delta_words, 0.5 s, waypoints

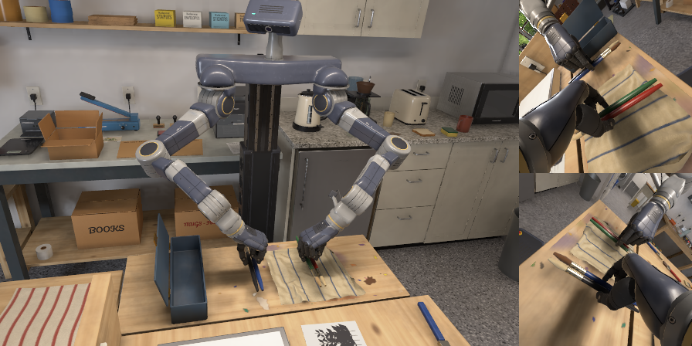R 13 715 867, 0 100 0, 98 0 20, 13, tips 15 27 124, 15 66 125, 7 45 63, -10 43 56, -22 42 51. L 190 720 900, 0 100 0, 98 0 19, 13, tips 15 -28 124, 15 -66 126, 7 -45 63, -10 -43 56, -22 -42 51. Base. Camera 777, 2 44 90, 100 -5 0

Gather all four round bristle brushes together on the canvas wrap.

R right 0 cw 1 close 13t500512497i501490498m500500500r500500500l501499501 L left 9 near 2 tipaway 0 close 13t501488498i502513497m500500500r500500500l501501501 B500500500
